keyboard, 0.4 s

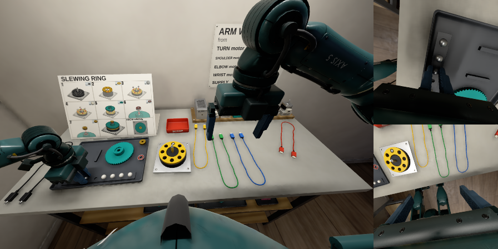R 116 224 220, 0 100 0, 100 0 6, 110. L -376 457 221, 0 100 0, -9 0 100, 16. Base. Camera 479, 0 66 75, 100 0 0

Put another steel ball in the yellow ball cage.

L> d1 r5 x7
